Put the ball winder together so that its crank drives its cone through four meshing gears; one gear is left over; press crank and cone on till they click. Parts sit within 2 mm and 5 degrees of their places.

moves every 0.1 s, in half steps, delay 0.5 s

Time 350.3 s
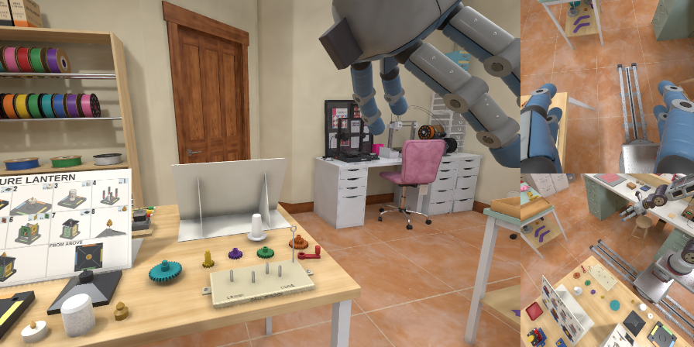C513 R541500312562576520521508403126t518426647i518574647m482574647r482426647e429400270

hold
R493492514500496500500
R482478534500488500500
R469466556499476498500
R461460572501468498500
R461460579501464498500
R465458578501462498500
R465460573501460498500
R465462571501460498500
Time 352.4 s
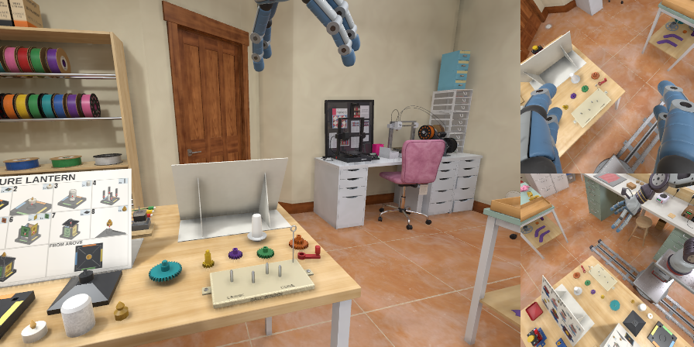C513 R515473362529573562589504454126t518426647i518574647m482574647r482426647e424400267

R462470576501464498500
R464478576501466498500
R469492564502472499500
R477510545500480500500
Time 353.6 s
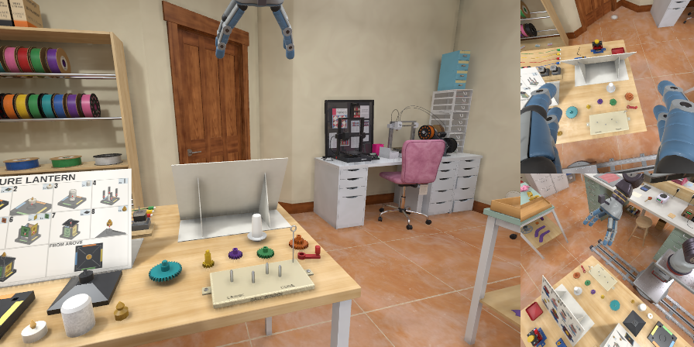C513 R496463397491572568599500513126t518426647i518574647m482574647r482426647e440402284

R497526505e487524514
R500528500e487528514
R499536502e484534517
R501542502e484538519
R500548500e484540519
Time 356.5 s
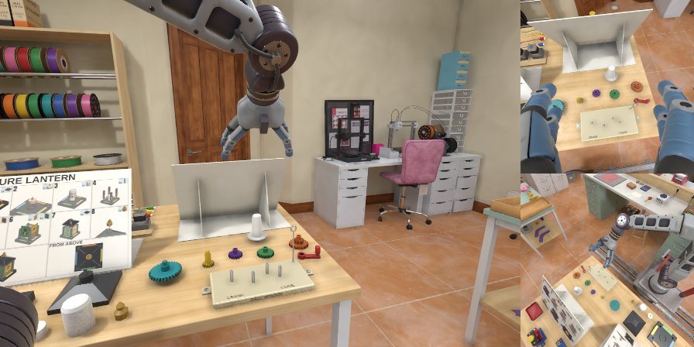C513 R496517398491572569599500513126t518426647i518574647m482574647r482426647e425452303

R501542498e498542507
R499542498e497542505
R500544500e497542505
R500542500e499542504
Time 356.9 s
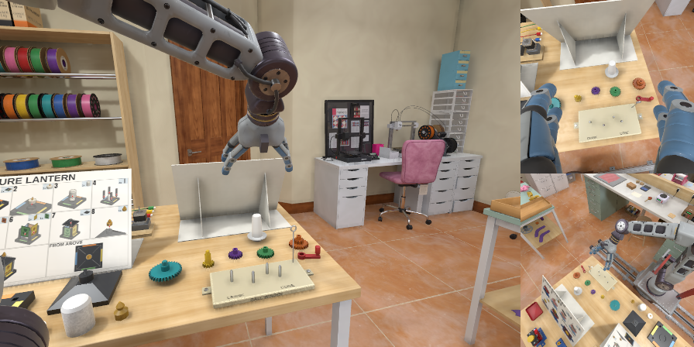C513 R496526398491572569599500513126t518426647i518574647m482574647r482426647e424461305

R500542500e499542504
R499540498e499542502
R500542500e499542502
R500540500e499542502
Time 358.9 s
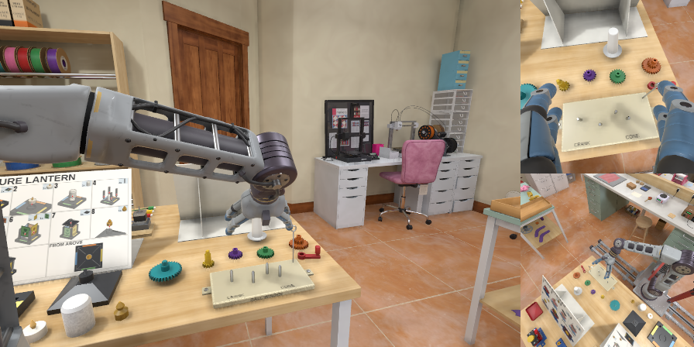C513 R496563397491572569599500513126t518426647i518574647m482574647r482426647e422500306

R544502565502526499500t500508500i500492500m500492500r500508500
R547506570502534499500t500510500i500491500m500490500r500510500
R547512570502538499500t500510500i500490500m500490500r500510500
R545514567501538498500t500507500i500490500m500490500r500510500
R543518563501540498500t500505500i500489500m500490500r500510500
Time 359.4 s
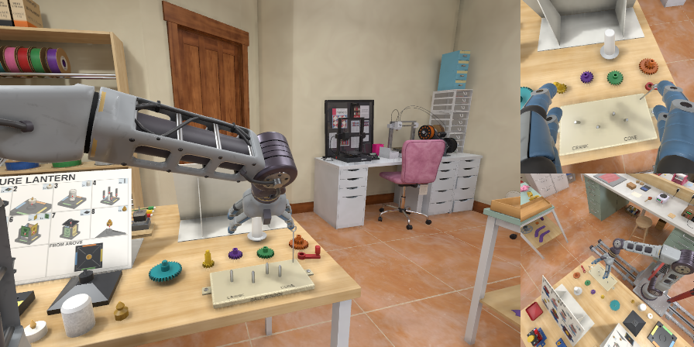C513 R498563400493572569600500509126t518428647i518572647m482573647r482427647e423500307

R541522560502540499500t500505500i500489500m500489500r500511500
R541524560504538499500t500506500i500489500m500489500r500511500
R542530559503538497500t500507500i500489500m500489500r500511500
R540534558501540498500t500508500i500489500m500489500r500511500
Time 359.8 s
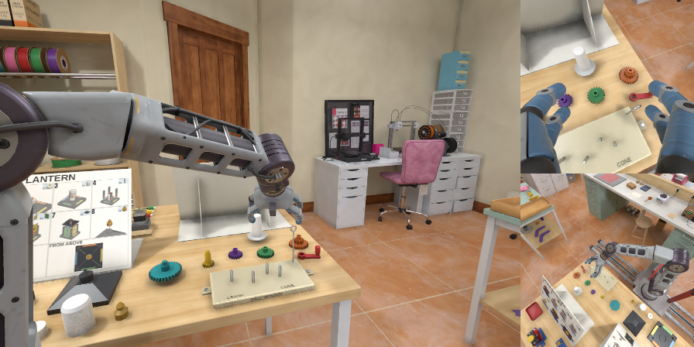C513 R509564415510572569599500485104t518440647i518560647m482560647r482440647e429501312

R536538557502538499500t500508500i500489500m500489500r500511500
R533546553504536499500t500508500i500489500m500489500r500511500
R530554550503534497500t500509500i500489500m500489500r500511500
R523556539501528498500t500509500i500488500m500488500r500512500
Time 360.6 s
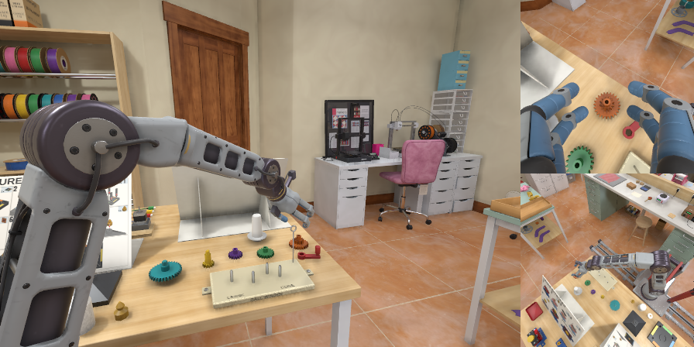C513 R526578439546570555576500436060t518458647i518533647m482534647r482466647e441506332

Rt500506500
Rt500502499i500497499m500498499r500502499
Rt500502500i500499500m500500499r500500499
R499504498
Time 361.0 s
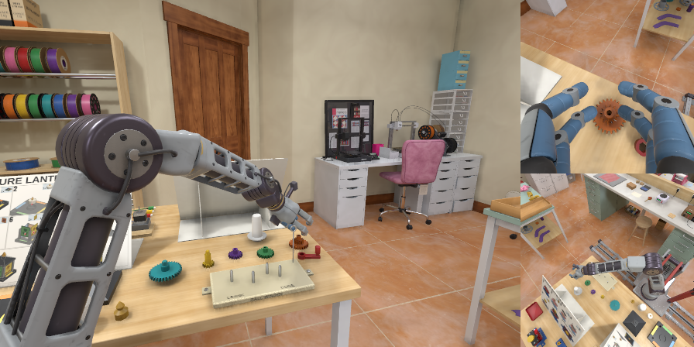C513 R529587444553569549567500426036t518470647i518522647m482522647r482478647e445510341

R503510497t500502500m500501500r500499500
R503516497
R502518499
R500514500
R500508500
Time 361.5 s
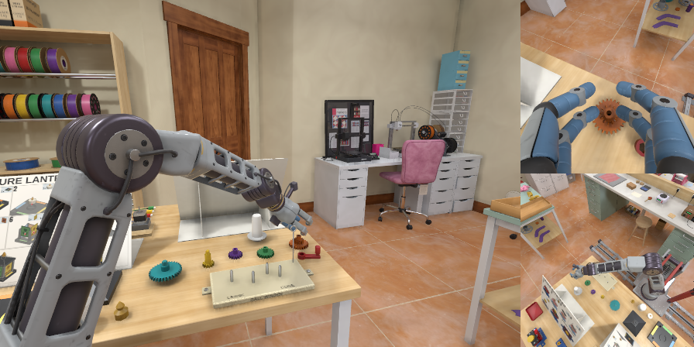C513 R529587444554569549567500426025t518478647i518519647m482519646r482481646e445510341

R500506500t500503500i500496499m500498500r500502500
Rt500505500i500494499m500496500r500504500
R500504500t500505500i500494500m500496500r500504500
Rt500505500i500495500m500496500r500504500
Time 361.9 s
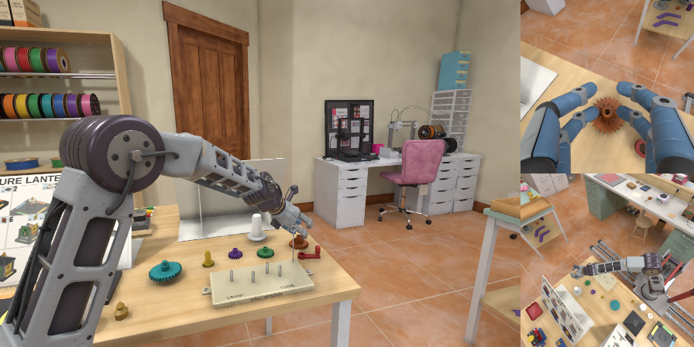C513 R530590443553569549567500426024t518480647i518520647m482520646r482480646e445510341

Rt500505500i500495500m500496500r500504500
Rt500505500i500495500m500496500r500504500
Rt500505500i500495500m500495500r500505500
Rt500505500i500495500m500501500r500499500
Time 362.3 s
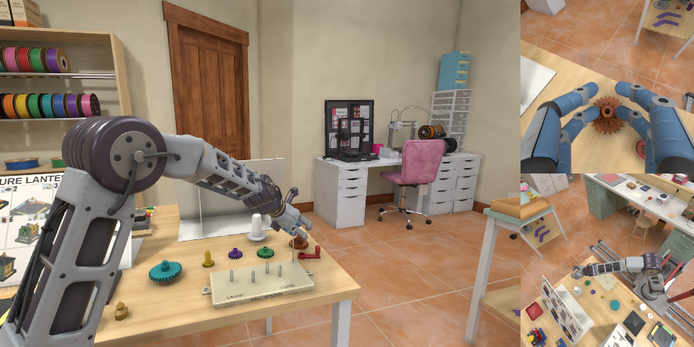C513 R530591443554569549567500426018t518483647i518517646m482518646r482482646e446511342

Rt500505500i500495500
Rt500501499i500497498m500495498r500505498
Rt500504497i500492496m500488496r500512496
Rt500510494i500485492m500482493r500518493
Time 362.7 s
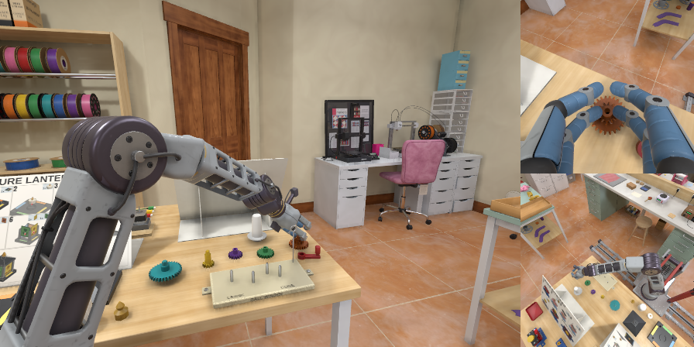C513 R530591443554569549567500426005t518489647i518511647m482515647r482485647e446511342

Rt500511495i500484492m500481492r500519492
Ri500485493
R500490500
R498470501
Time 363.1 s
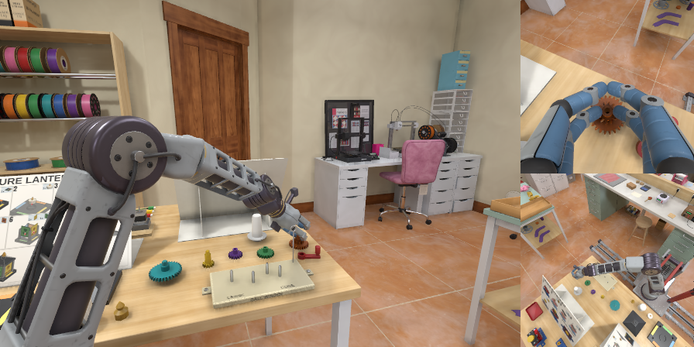C513 R530591443554569549567500426000t518493647i518507647m482515647r482485647e446511342

R490448494500502500500
R476434481
R458434466500502500500
R439442450498504501500
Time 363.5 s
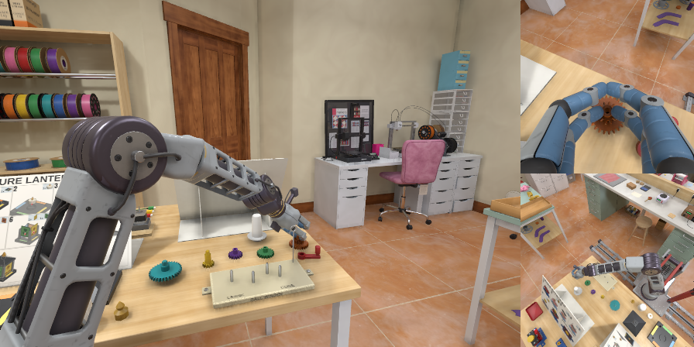C513 R530591443554569549567500426000t518494646i518505646m482513646r482487646e446511342

R430454438498504501500
R427468428500504500500
R430480423500504500500
R437486417500504500500
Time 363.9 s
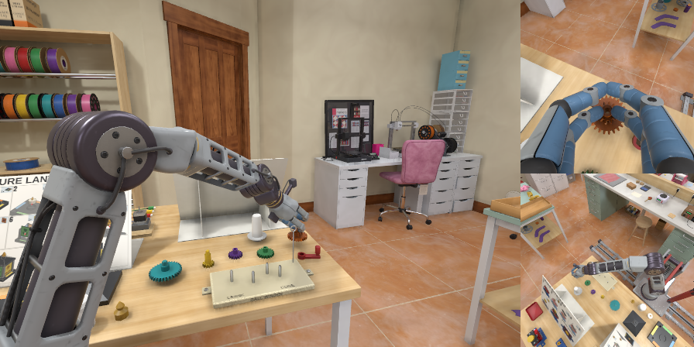C513 R527582441554569548566500425000t518494646i518505646m482513646r482487646e442508338

R440492414499504502500
R445498409499504502500
R450510406498504501500
R459522407500504500500
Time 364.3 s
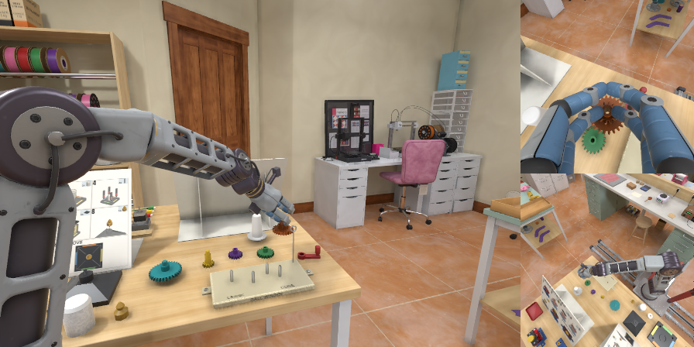C513 R513572429555569547564500424000t518494646i518505646m482513646r482487646e430502323

R468534419498504501500
R481542445
R492538471
R497520488
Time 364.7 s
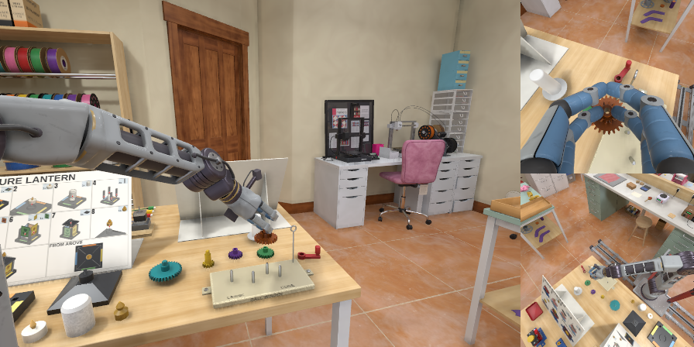C513 R501570410556569545562500422000t518494646i518505646m482513646r482487646e419500304

R499504498
hold
hold
hold
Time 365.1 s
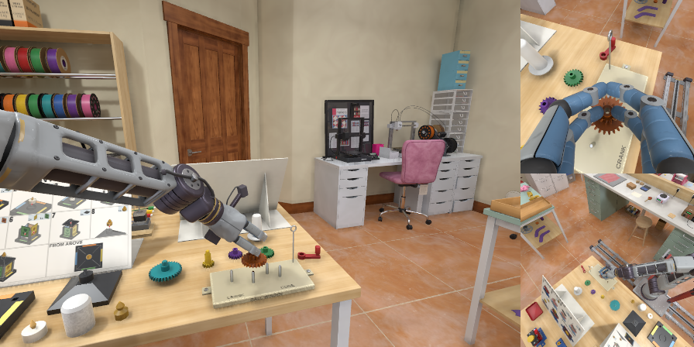C513 R494576394558569544561500420000t518494646i518505646m482513646r482487646e410501291

R499502498
R499504496
R499506496
R499508496
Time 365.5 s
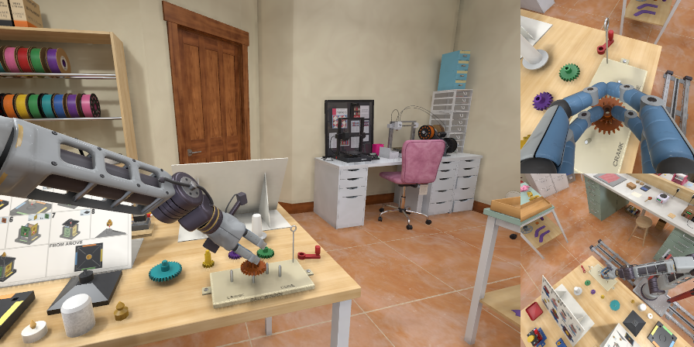C513 R494579392558569543560500420000t518494646i518505646m482513646r482487646e410502291

R499510498
R500512500
R501512502
R499510502
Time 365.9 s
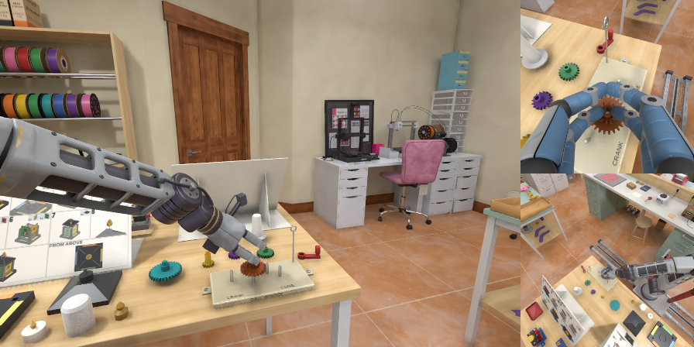C513 R493580392558569543560500420000t518494646i518505646m482513646r482487646e410502290

R498510501
R500512500
R500514500
R499512498
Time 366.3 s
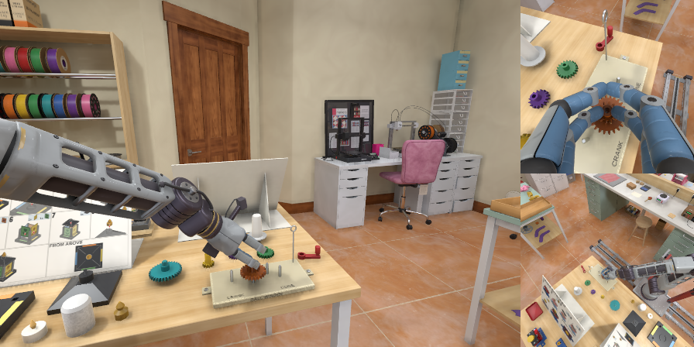C513 R493582392558569543560500420000t518494646i518505646m482513646r482487646e410501291

R499510498
R500512500
R501512502
R500512500
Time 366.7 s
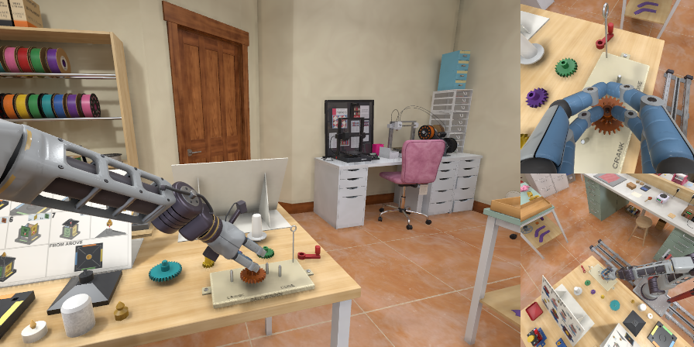C513 R493584392558569543560500420000t518494646i518505646m482513646r482487646e411501292

R500508500
hold
hold
Ri500486493m500482493r500518493
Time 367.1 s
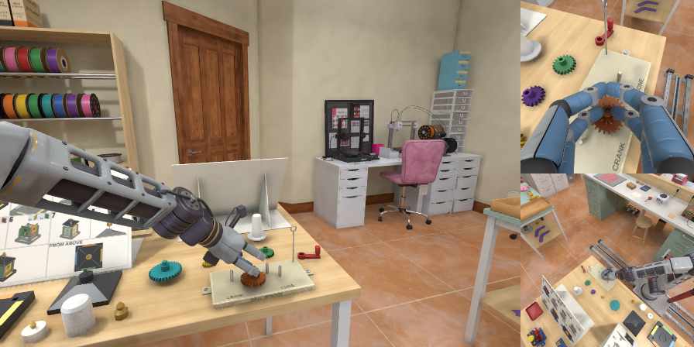C513 R493587392558569543560500420000t518494646i518505646m482513646r482487646e412501293

R502498499t500503498i500493496m500489496r500511496
Rt500493500i500506500m500500499r500500499
R500496500t500487501i500514501m500506500r500493500
R499478502t500488501i500514501m500507500r500493500
R498460507501500502500m500506500r500494500
R492454523499500502500m500503500r500497500
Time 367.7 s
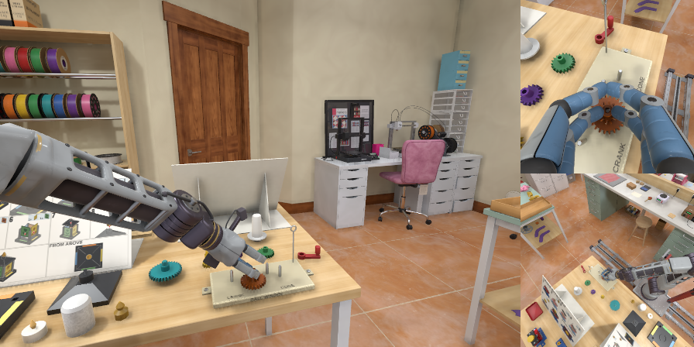C513 R493588392558569543560500420000t518494646i518505646m482513646r482487646e412501294

R485460543497500505500r500499500
R475474571496498507500
R468488591494496508500
R465504604494496508500
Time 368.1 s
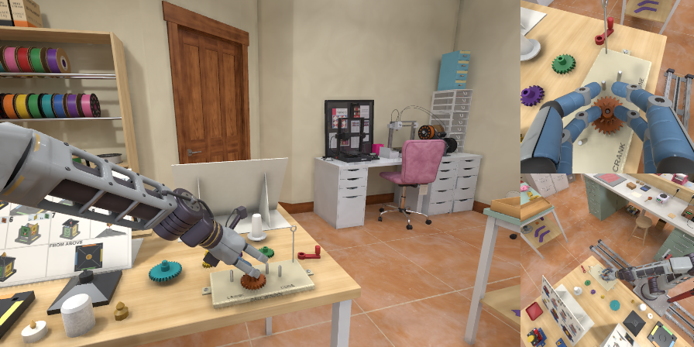C513 R493586392558569543560499420017t518483647i518516646m482518646r482482646e412501293

R463518605494496508500
R467532595494496508500
R472542582494496508500
R479548555498498507500
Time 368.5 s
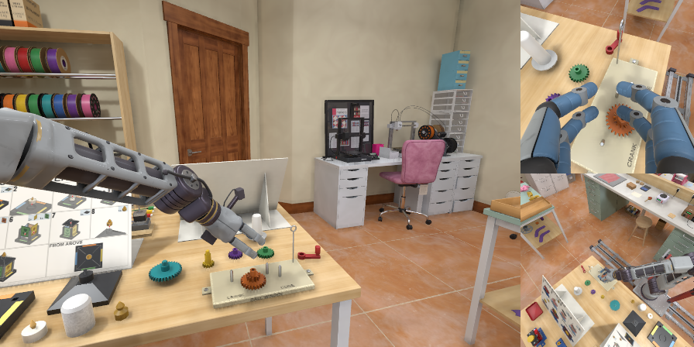C513 R490578400555572542561500421023t518480647i518520646m482520646r482480646e414501295

R487546530499498504500
R495526512
hold
hold
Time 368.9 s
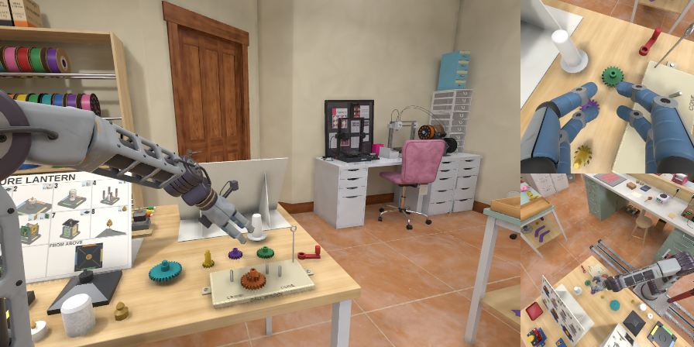C513 R482581422550577539563499422023t518480647i518520646m482520646r482480646e422501313

R500500500
R500502500
R499508496
R498514494
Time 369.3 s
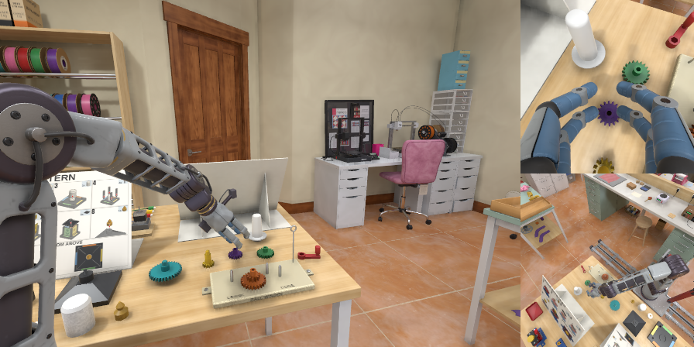C513 R479590430547580538564500423023t518480647i518520646m482520646r482480646e425502323

R499516496
R499516498
R501512498
R500508500t500502500i500499500m500499500r500501500
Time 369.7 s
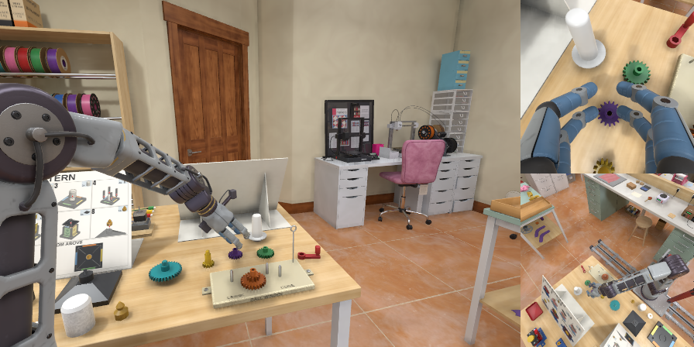C513 R479590430547580539564500423023t518480647i518520646m482520646r482480646e425502323

R500504500t500505500i500496500m500495500r500505500
R500504500t500505500
Rt500505500i500496500m500495500r500505500
Rt500505500i500496500m500495500r500505500
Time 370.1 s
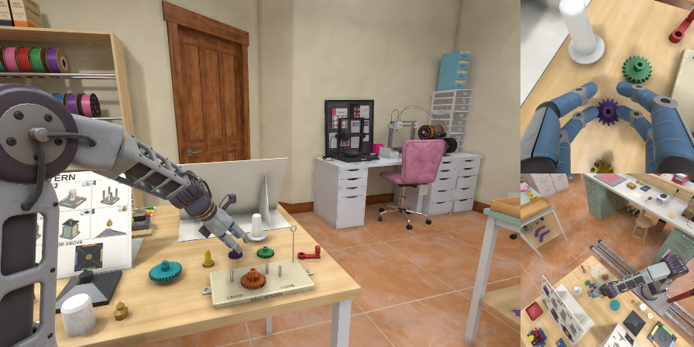C513 R479593429547580539564500423023t518480647i518520646m482520646r482480646e425502323

Rt500505500i500496500m500495500r500505500
Rt500505500i500496500m500500499r500500499
Rt500505500i500496500m500500499r500500499
Rt500505500i500496500
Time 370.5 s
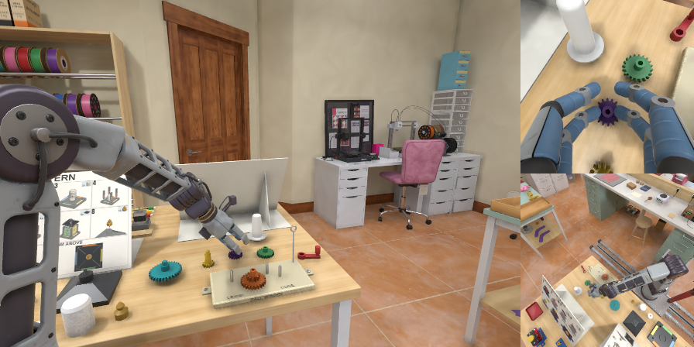C513 R479594429547580539564500423015t518485647i518517646m482516646r482484646e425502324

Ri500496500
Rt500502500i500496500m500500501r500500501
Ri500495500m500500501r500500501
Rt500502499i500498499m500498499r500502499
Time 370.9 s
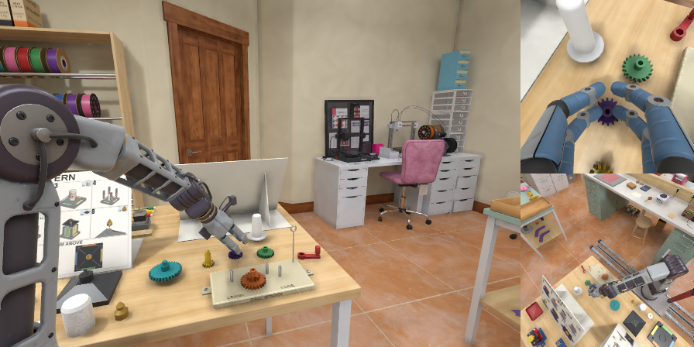C513 R479594429547580539564500423004t518491647i518512646m482515647r482485647e425502324

Rt500507497i500492496m500491497r500509497
Rt500511495i500486493m500486494r500514494
Rt500513494i500483492m500483493r500517493
Rt500512494
hold
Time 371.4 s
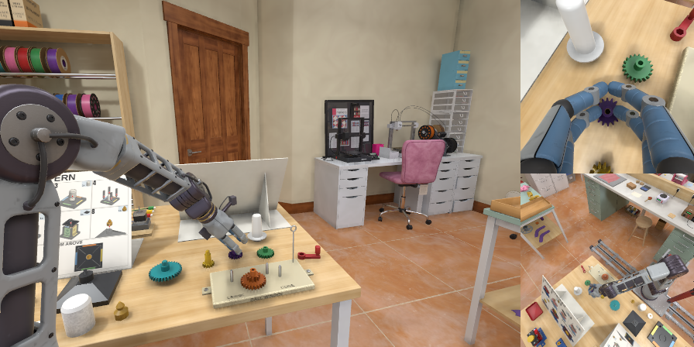C513 R479594429547580539564500423000t518495647i518508647m482516647r482484647e425502324

hold
hold
R502478499
R505456495
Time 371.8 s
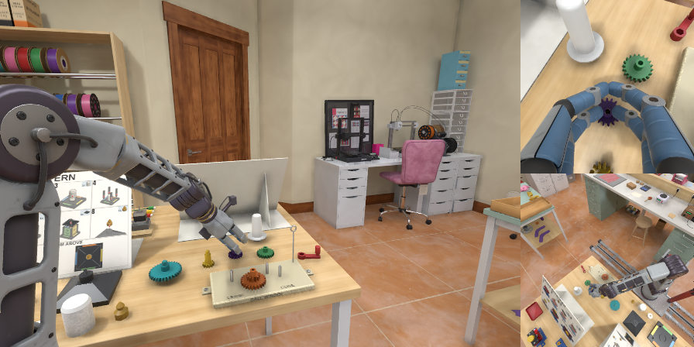C513 R479594429547580539564500423000t518497646i518508646m482513646r482487646e425502324

R516438481500502500500
R532436465
R548442446500502500500
R559454433498504501500
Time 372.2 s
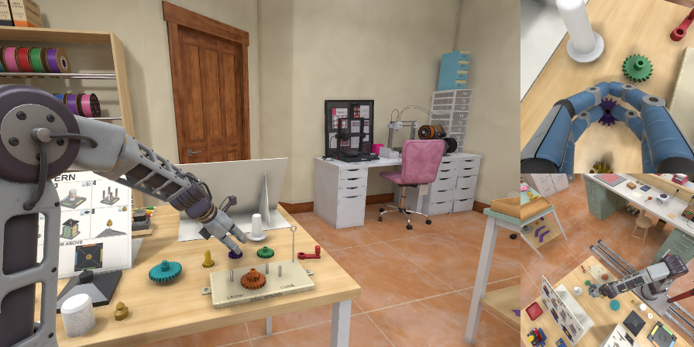C513 R479594429547580539564500423000t518497646i518508646m482513646r482487646e425502324

R564468427
R562478428500504500500
R555494434
R547510444
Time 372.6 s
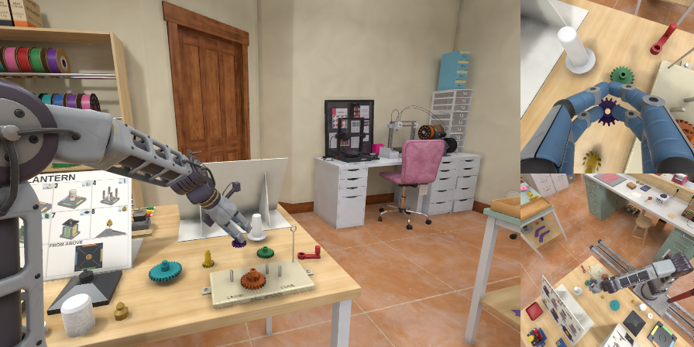C513 R484581424547580539563500423000t518497646i518508646m482513646r482487646e423501317

R533528460500502500500
R519534476
R508524490
hold
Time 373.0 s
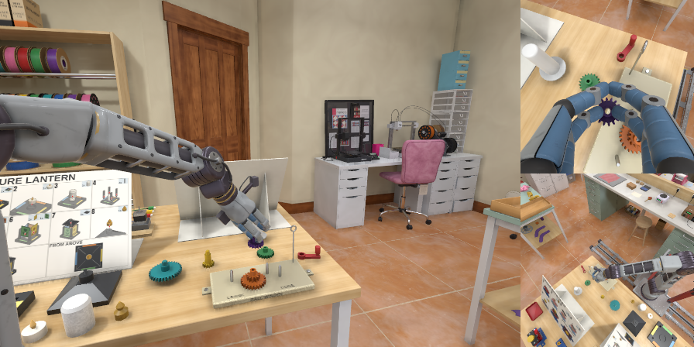C513 R497575409547580537561501421000t518497646i518508646m482513646r482487646e421500308

hold
hold
R500504500500502500500
R498508499500504500500
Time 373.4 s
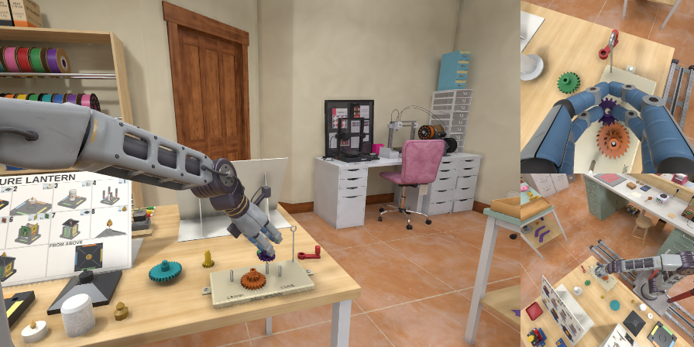C513 R503581401547580537561501421000t518497646i518508646m482513646r482487646e420500306

R498512499500506500500
R498512499
R500512500500504500500
R500510500500504500500
R500512500500504500500
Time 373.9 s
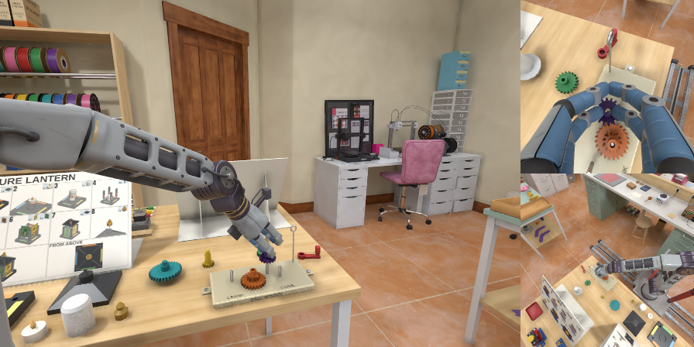C513 R503581401548580537560501420000t518497646i518508646m482513646r482487646e420500306

R500512500500504500500
R498512501
R500512500
R500514500
